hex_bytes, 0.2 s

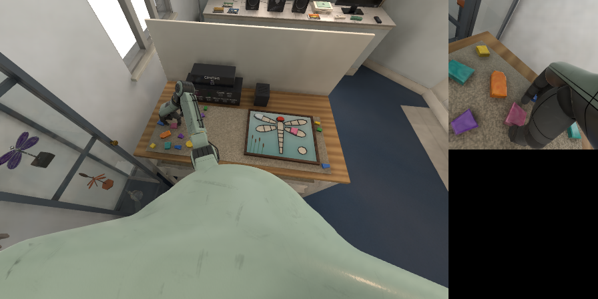R -303 708 549, 0 100 0, -100 0 2, 29, tips 20 23 148, 20 90 150, 8 52 89, -14 49 80. Camera 746, 0 88 47, 100 0 0

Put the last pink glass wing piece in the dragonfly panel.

7FE802868800800800CBF7FE8428008007C1800800800800800800800
